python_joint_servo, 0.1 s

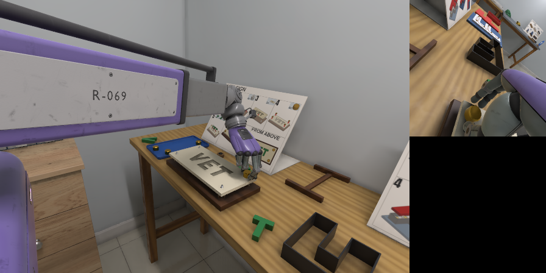R joints -21 80 174 -31 -102 124, 639 120 68, 0 -1 -100, -24 -97 1, 32, tips 15 24 122, 24 70 123, 6 71 123, -8 30 75, -18 32 68. Torso joints 701. Base. Camera 186 -230 391, 59 73 -36, 78 -62 2
arm.servo_j([-0.368, 1.398, 0.174, -0.534, -1.778, 2.173])
arm.gripper.move(0.032)
arm.move_thumb(0.015, 0.024, 0.122)
arm.move_index(0.024, 0.070, 0.123)
arm.move_middle(0.006, 0.071, 0.123)
arm.move_ring(-0.008, 0.030, 0.075)
arm.move_little(-0.018, 0.032, 0.068)
torso.move(0.701)
base.move(0.000, 0.000, 0.000)

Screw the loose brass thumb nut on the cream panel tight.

arm.servo_j([-0.385, 1.390, 0.146, -0.609, -1.637, 1.963])
arm.gripper.move(0.031)
arm.move_index(0.024, 0.071, 0.123)
arm.move_ring(-0.009, 0.031, 0.077)
arm.move_little(-0.018, 0.032, 0.070)
